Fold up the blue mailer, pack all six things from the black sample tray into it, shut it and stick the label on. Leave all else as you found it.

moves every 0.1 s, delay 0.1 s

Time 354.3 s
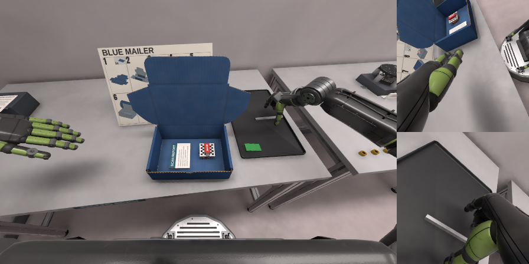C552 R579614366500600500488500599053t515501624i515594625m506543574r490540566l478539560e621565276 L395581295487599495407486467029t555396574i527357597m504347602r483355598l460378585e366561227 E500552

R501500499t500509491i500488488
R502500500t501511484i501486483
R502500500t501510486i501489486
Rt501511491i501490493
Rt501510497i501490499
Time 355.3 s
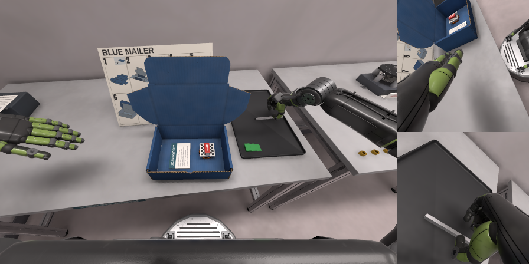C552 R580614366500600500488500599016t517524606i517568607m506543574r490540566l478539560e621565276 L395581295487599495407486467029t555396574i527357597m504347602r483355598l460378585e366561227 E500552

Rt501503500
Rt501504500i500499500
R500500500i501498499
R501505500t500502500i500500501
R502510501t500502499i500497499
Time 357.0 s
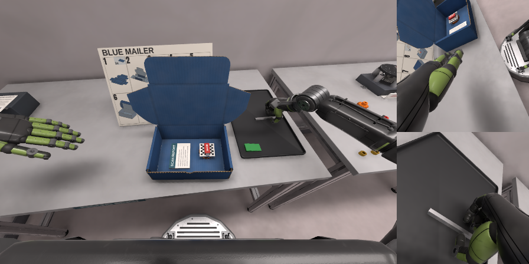C552 R580621367500600500488500599012t517528606i518566608m506543574r490540566l478539560e621568276 L395581295487599495407486467029t555396574i527357597m504347602r483355598l460378585e366561227 E500552

R500502499
R500502499
R501502500
R501502500
R501503499
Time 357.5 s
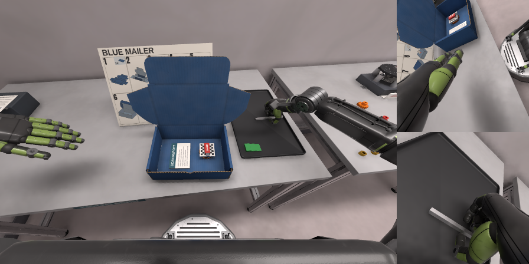C552 R580623367500600501488499599012t517528606i518566607m506543574r490540566l478539560e621568276 L395581295487599495407486467029t555396574i527357597m504347602r483355598l460378585e366561227 E500552

R500499500
hold
hold
R501500499
hold
hold
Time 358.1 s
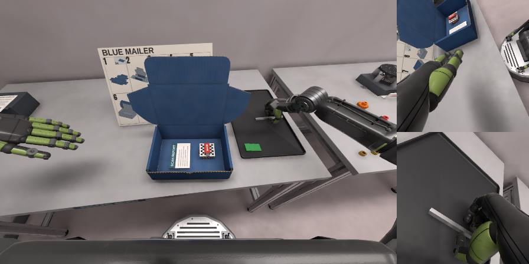C552 R580622367500600500488500599012t517528606i518566607m506543574r490540566l478539560e620568276 L395581295487599495407486467029t555396574i527357597m504347602r483355598l460378585e366561227 E500552

Rt500505500i500495500
hold
hold
Ri500495500
Rt500501500
Rt500501500i500496500
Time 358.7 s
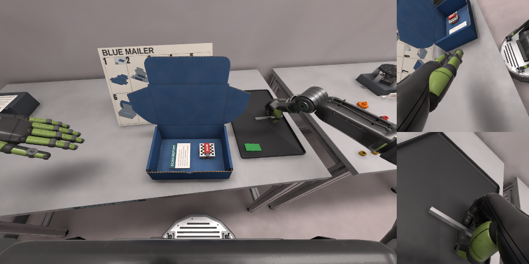C552 R580623367500600500488500599004t517533606i518561607m506543574r490540566l478539560e620568276 L395581295487599495407486467029t555396574i527357597m504347602r483355598l460378585e366561227 E500552

R500501499t500503500i500496500
Rt500502500i500501500
Rt500501499i500499499
Rt501503498i501496498m500500497r500500497l501500497
hold
Rm500500497r500500497
Rt500503499m500500497r500500497l501500497
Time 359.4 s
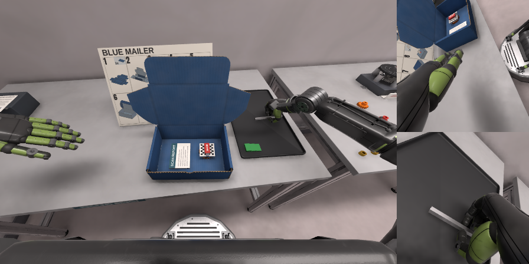C552 R580623367500600501488499599001t518535606i519557607m507544572r490540563l479539557e621568276 L395581295487599495407486467029t555396574i527357597m504347602r483355598l460378585e366561227 E500552

Rm500500497
Rm500500497r500500497
Ri500497499m500500497r500501498l500501499
hold
hold
R501497499m500501499r499501499l500501499
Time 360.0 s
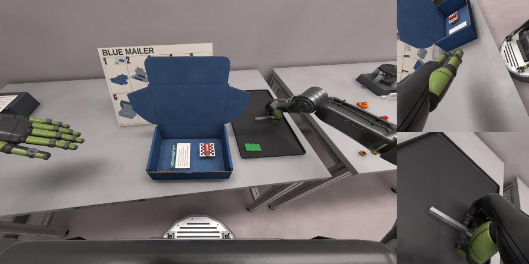C552 R580623367500600501488499599001t518535606i519557607m507544566r490540559l479540554e621568276 L395581295487599495407486467029t555396574i527357597m504347602r483355598l460378585e366561227 E500552

R501495499m500501500
R500493500i501496499r500501500
R500492500t501504499m500500501
R500492500t501504498i501495498r500501500
R501492500t501505498i501494497m500500499r500501499
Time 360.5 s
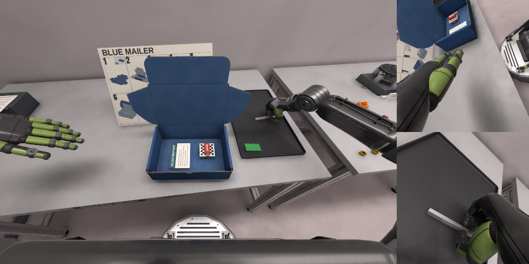C552 R580621367500600500488500599000t518535606i519556608m507544566r490541559l479541553e621568276 L395581295487599495407486467029t555396574i527357597m504347602r483355598l460378585e366561227 E500552

R501492499t500506498m500500498r500501498l500500499
R501492499t500506497i501494497m500500497l500501498
Rr499501498
R500498500m500501498
hold
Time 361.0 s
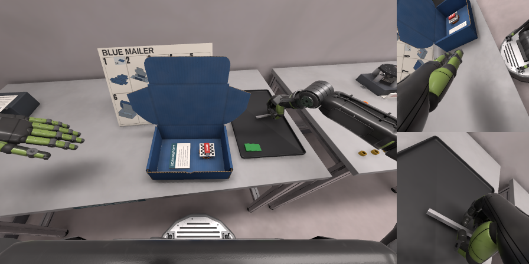C552 R580617366500600500488500599000t518536606i519556608m507544564r490543557l478542551e621567276 L395581295487599495407486467029t555396574i527357597m504347602r483355598l460378585e366561227 E500552

hold
hold
hold
hold
R499499499
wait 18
Rt500506498i501493496
hold
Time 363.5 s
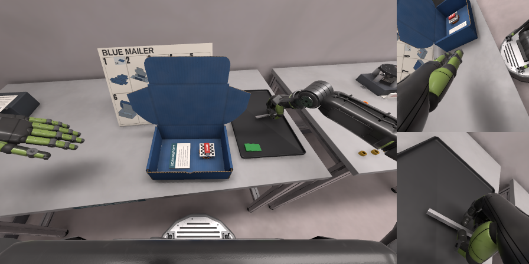C552 R580617366500600500488500599000t518536606i519556608m507545563r489543556l478542551e621567276 L395581295487599495407486467029t555396574i527357597m504347602r483355598l460378585e366561227 E500552

hold
hold
hold
R502499500
R503498500
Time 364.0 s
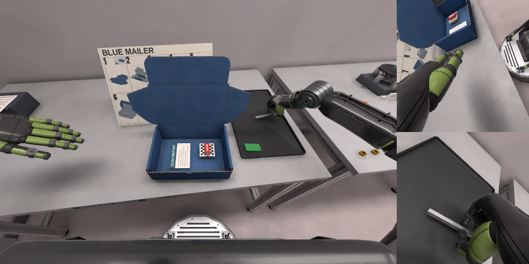C552 R580617366500600500488500599000t518535607i519556608m507545562r489543556l478542551e621567276 L395581295487599495407486467029t555396574i527357597m504347602r483355598l460378585e366561227 E500552

R506498500
R508499500
R508500501
R508500501
R508501501
